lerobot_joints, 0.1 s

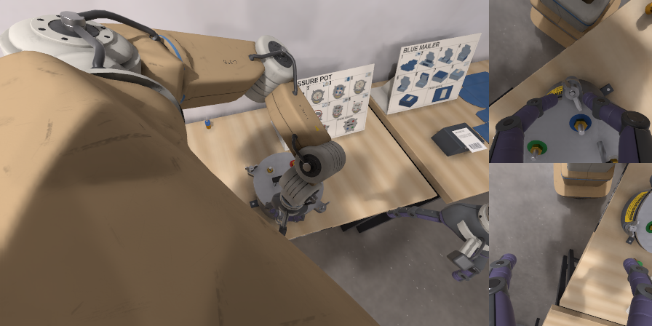R joints 93 5 -97 81 -84 3 76, 399 -94 368, 0 0 -100, 0 100 0, 126, tips 0 -74 146, 0 74 147. L joints 67 13 -112 103 -68 -28 125, 253 138 186, 0 0 -100, -60 80 0, 29, tips 0 23 146, 0 -23 147. Torso joints 752. Base. Head 55 60. Camera 54 55 825, 28 41 -87, 82 -57 0
{"right_j1.pos": 92.6, "right_j2.pos": 4.9, "right_j3.pos": -96.9, "right_j4.pos": 80.7, "right_j5.pos": -83.8, "right_j6.pos": 3.5, "right_j7.pos": 75.8, "right_grip.pos": 100, "right_thumb_x.pos": 0.0, "right_thumb_y.pos": -74.4, "right_thumb_z.pos": 146.1, "right_index_x.pos": 0.0, "right_index_y.pos": 73.6, "right_index_z.pos": 146.7, "left_j1.pos": 67.4, "left_j2.pos": 13.3, "left_j3.pos": -111.9, "left_j4.pos": 102.6, "left_j5.pos": -68.0, "left_j6.pos": -27.6, "left_j7.pos": 125.1, "left_grip.pos": 23, "left_thumb_x.pos": 0.0, "left_thumb_y.pos": 22.7, "left_thumb_z.pos": 146.1, "left_index_x.pos": 0.0, "left_index_y.pos": -22.9, "left_index_z.pos": 146.7, "t1.pos": 752.2, "forward.pos": 0.0, "left.pos": 0.0, "turn_left.pos": 0.0, "pan.pos": 55.0, "tilt.pos": 59.9}

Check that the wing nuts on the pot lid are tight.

{"right_j1.pos": 92.6, "right_j2.pos": 4.9, "right_j3.pos": -96.9, "right_j4.pos": 80.7, "right_j5.pos": -83.8, "right_j6.pos": 3.5, "right_j7.pos": 75.8, "right_grip.pos": 100, "right_thumb_x.pos": 0.0, "right_thumb_y.pos": -74.4, "right_thumb_z.pos": 146.1, "right_index_x.pos": 0.0, "right_index_y.pos": 73.6, "right_index_z.pos": 146.8, "left_j1.pos": 67.0, "left_j2.pos": 13.2, "left_j3.pos": -112.9, "left_j4.pos": 101.6, "left_j5.pos": -66.5, "left_j6.pos": -27.8, "left_j7.pos": 120.1, "left_grip.pos": 21, "left_thumb_x.pos": 0.0, "left_thumb_y.pos": 21.3, "left_thumb_z.pos": 146.1, "left_index_x.pos": 0.0, "left_index_y.pos": -21.9, "left_index_z.pos": 146.7, "t1.pos": 752.2, "forward.pos": 0.0, "left.pos": 0.0, "turn_left.pos": 0.0, "pan.pos": 54.9, "tilt.pos": 59.9}
